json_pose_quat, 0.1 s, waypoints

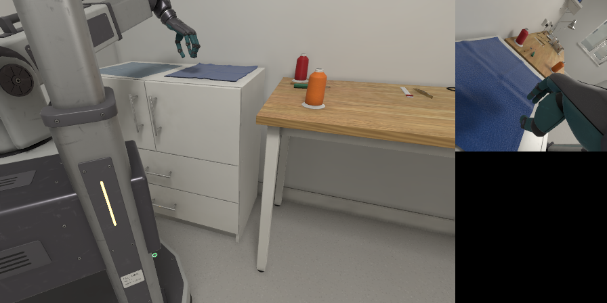R 464 -527 886, -2 -2 -100, -66 -75 3, 36, tips 15 22 122, 21 73 123, 4 73 123, -13 73 119, -28 75 108. Camera -556 -218 1013, 79 -37 -49, -43 -90 -1
{"arm": {"position": [0.464, -0.527, 0.886], "rotation": [0.011, 0.935, -0.354, -0.007], "gripper": 0.036, "thumb": [0.015, 0.022, 0.122], "index": [0.021, 0.073, 0.123], "middle": [0.004, 0.073, 0.123], "ring": [-0.013, 0.073, 0.119], "little": [-0.028, 0.075, 0.108]}}

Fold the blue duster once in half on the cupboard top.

{"arm": {"position": [0.499, -0.459, 0.867], "rotation": [0.007, 0.929, -0.370, -0.005]}}
